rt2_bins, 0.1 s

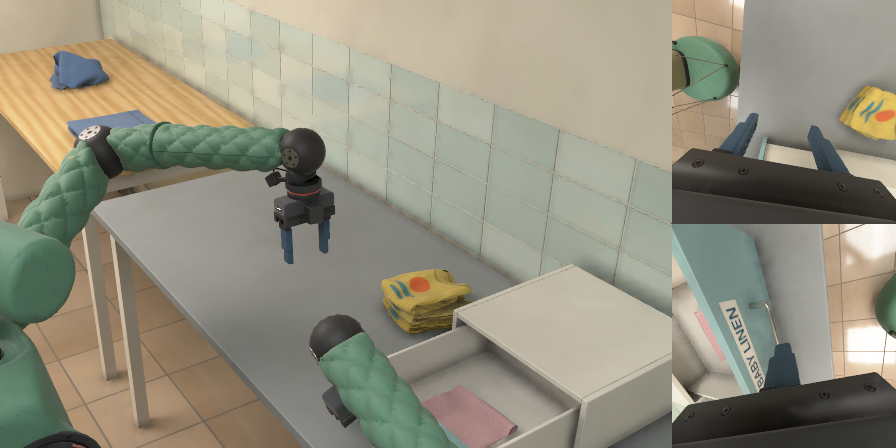R 583 -215 112, 37 -1 -93, -93 4 -37, 0. L 692 150 242, 0 -5 -100, 100 -4 0, 70. Base. Camera -100 -1030 1020, 53 72 -45, 81 -59 1

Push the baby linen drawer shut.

0 129 128 122 128 128 128 255 128 128 128 128 128 128 93 128 128 128
